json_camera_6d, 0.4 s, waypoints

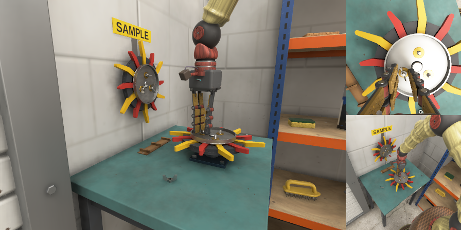R 97 39 595, 0 98 21, 63 16 -76, 23. Base. Camera 260, 0 -98 -21
{"arm": {"position": [0.097, 0.039, 0.595], "rotation": [0.777, -0.134, 0.615, 0.629, 0.162, -0.760], "gripper": 0.023}, "base": [0.000, 0.000, 0.000]}

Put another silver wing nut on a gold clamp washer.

{"arm": {"position": [0.101, 0.023, 0.593], "rotation": [0.773, -0.136, 0.620, 0.635, 0.160, -0.756], "gripper": 0.023}, "base": [0.000, 0.000, 0.000]}
